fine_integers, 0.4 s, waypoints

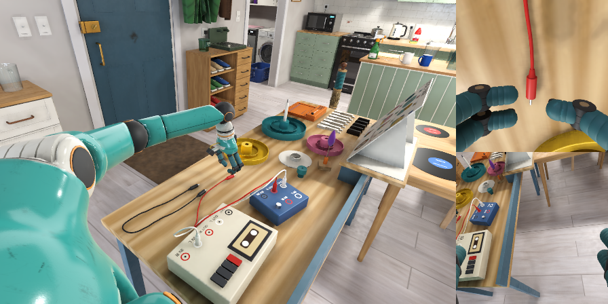R 432 -138 433, 51 62 -59, 64 -74 -22, 126, tips 0 -75 146, 12 74 147, -12 74 147. L 403 650 50, 12 5 -99, -40 91 0, 24, tips 0 21 129, 12 -20 131, -12 -20 130. Base. Camera 180 -108 607, 24 82 -52, 97 -25 4
43186,-13813,43282,-23231,-7276,-10347,12610,0,-7490,14558,1152,7363,14674,-1151,7363,14674,40285,64985,5040,-6215,29440,406,2380,0,2087,12948,1152,-1993,13064,-1151,-2014,13026,0,0,0

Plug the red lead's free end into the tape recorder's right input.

43191,-13798,43297,-23230,-7279,-10348,12610,0,-7487,14560,1151,7360,14675,-1151,7360,14675,40431,64873,149,-6257,29419,427,2412,0,2110,12933,1151,-1984,13071,-1151,-2004,13034,-12,-4,3
